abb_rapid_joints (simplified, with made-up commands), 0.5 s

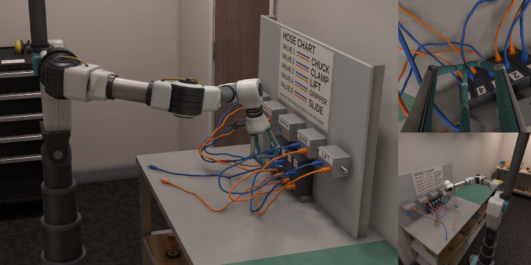R joints 86 37 -99 89 74 -70 28, 708 -189 118, 24 0 -97, 85 48 21, 3, tips 0 -4 198, 13 5 198, -5 4 198. Torso joints 456. Base. Camera -143 -2156 1025, 28 90 -34, 96 -29 1
MoveAbsJ [85.9,36.8,-99.4,89.5,74.3,-70.1,27.9], v10, fine, tool0;
g_MoveTo 3.3;
Set_thumb [0.0,-4.0,198.3];
Set_index [13.0,5.2,197.6];
Set_middle [-4.8,3.7,197.5];
Set_torso [455.8];
Set_base [0.0,0.0,0.0];

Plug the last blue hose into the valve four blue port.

MoveAbsJ [85.8,34.9,-100.7,85.3,75.1,-67.7,25.0], v50, fine, tool0;
g_MoveTo 0.0;
Set_thumb [0.0,-0.3,197.5];
Set_index [6.4,2.3,195.3];
Set_middle [-0.5,0.1,195.6];
Set_torso [454.8];
Set_base [-0.1,0.1,0.0];
